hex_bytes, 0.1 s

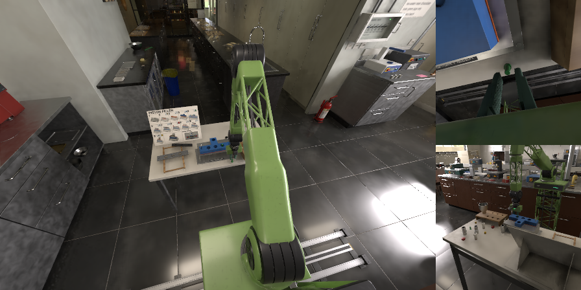R 116 898 715, 0 100 0, 98 0 22, 25. Base. Camera 938, 0 72 69, 100 0 0

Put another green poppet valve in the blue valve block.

8007FF81B800800800C1A800800800
